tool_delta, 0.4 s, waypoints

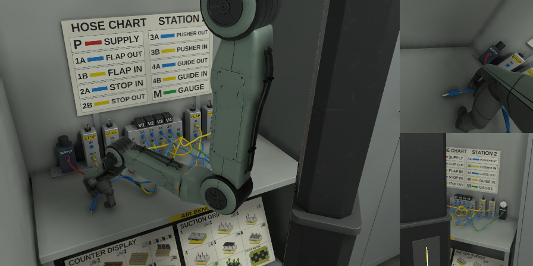R -325 728 915, 0 100 0, -75 0 66, 35, tips 21 20 134, 21 96 134, 8 52 87, -13 49 79. Base. Camera 733, 0 46 89, 100 0 0

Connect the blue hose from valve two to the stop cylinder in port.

R500500493500500501498t501501497i501495499m500500502r500500501 B500500500
